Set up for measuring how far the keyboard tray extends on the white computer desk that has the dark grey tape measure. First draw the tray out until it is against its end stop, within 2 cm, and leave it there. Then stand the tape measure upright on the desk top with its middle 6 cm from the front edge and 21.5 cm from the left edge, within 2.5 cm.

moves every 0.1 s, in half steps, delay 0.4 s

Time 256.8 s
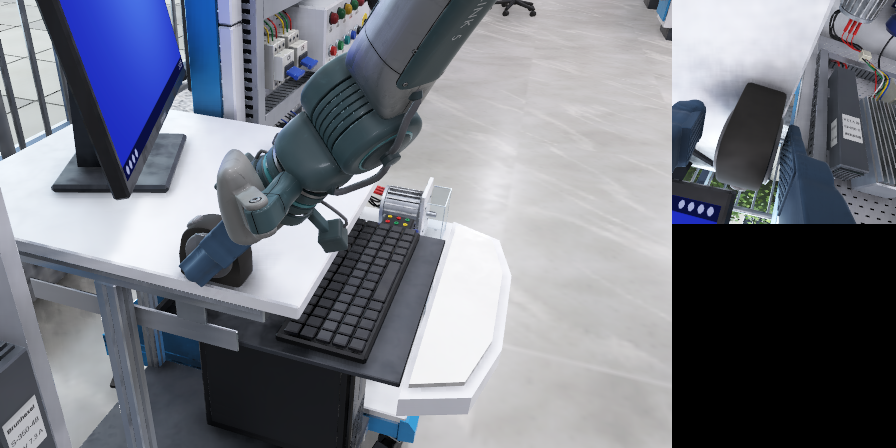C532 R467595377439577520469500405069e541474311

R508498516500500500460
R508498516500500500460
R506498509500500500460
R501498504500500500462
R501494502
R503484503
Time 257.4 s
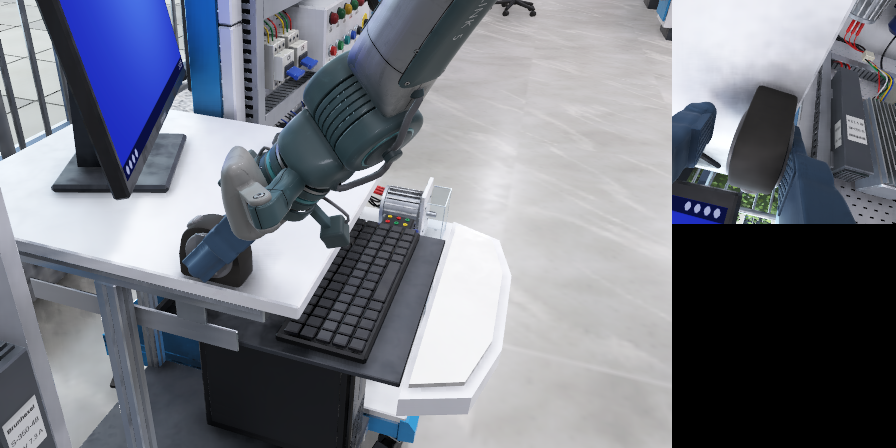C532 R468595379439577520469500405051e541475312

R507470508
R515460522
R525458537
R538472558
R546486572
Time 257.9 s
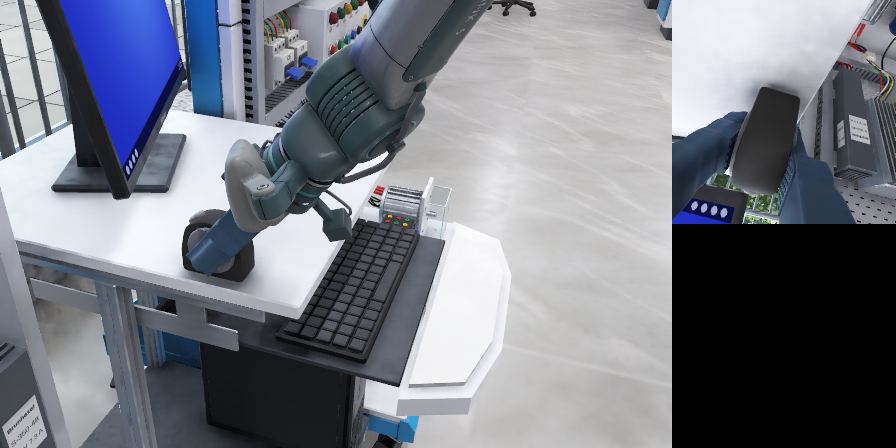C532 R469593381440577520469500405031e543475312

R549496582
R549496582503502501500
R547496576
R544496569
R539500560
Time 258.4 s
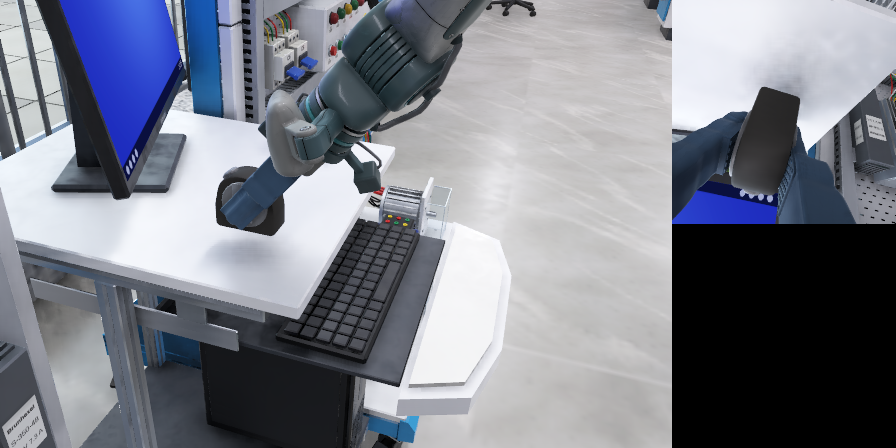C532 R478588397439577519469499405031e549478318

R534504553
R528508543
R521510531
R515508522
R510506515
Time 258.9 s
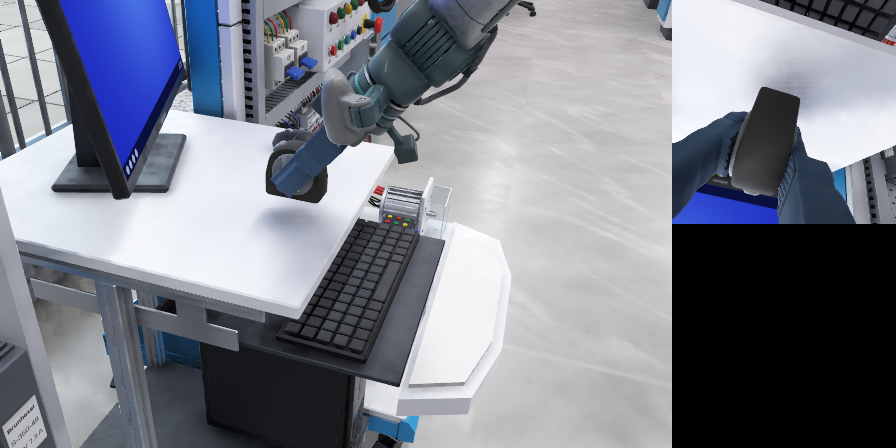C532 R489589416439577520469500405031e555486327

hold
R502498499
hold
hold
hold
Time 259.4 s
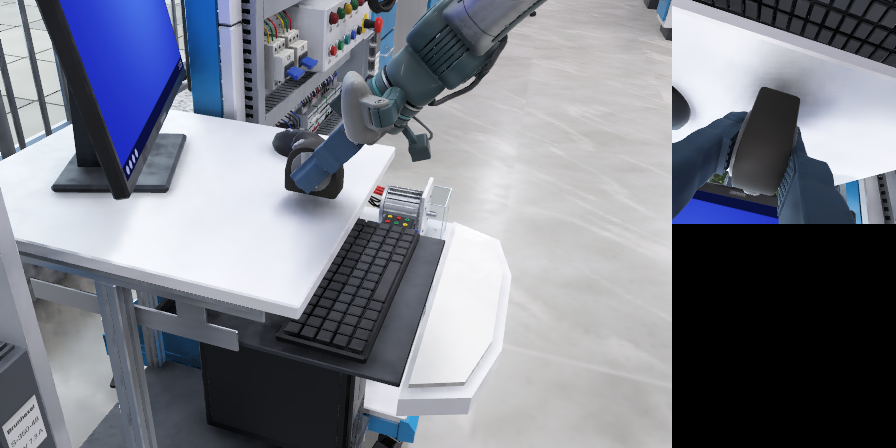C532 R493591422439577520468500405031e556492331

hold
R497496497
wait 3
R501502497
R501510497
R501514497
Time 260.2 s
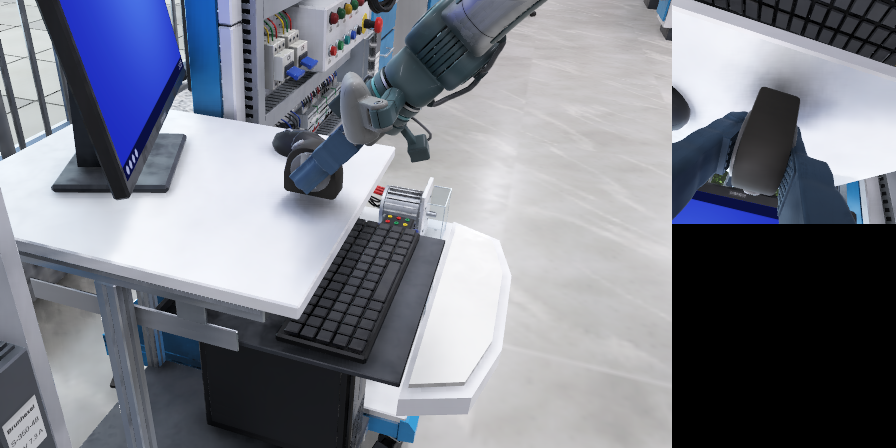C532 R492591422439577520468500405031e556492331

R501512497
R501508497
R501504497
hold
hold
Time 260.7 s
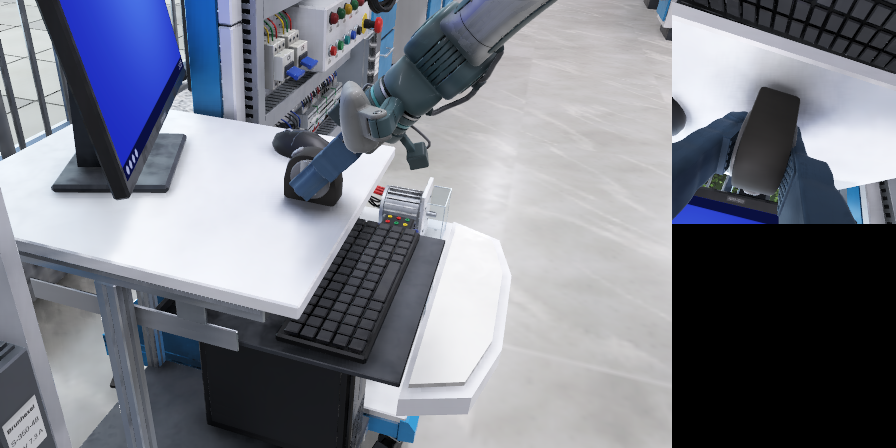C532 R492595422439577520468500405031e556493332

R499500496500500500539
hold
R496498491
R499494486
R509480484
R524464484
R542444481
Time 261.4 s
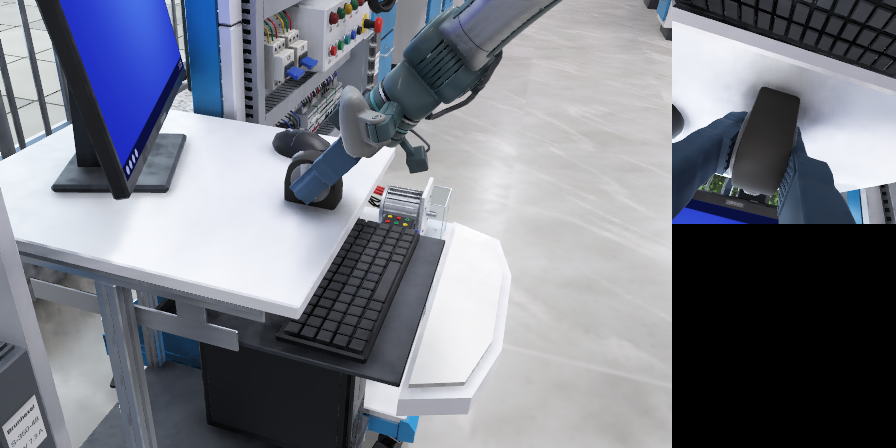C532 R492596422440577520468500405041e556494332

R553430477
R559424475
R556426474
R550434478
R541444479
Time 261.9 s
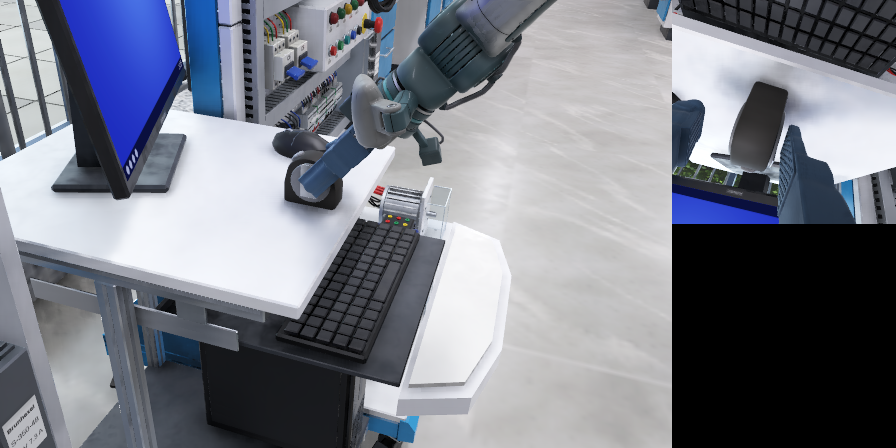C532 R497589418439577521468500405070e559486328

R535456484
R525466486
R512480493
R505492496
hold
